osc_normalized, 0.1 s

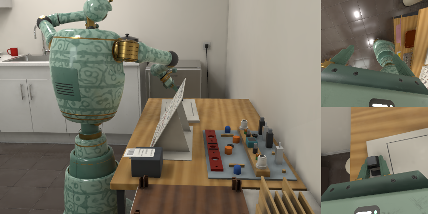R 612 -244 73, 34 -59 -73, -87 -50 0, 24. L 393 295 369, 0 0 -100, 0 -100 0, 110. Base. Camera -1295 -1235 609, 82 49 -28, 51 -86 -2

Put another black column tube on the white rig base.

[0.000, 0.000, 0.006, 0.000, 0.000, 0.000, 1.00, 0.000, 0.000, 0.000, 0.000, 0.000, 0.000, -1.00, 0.000, 0.000, 0.000]
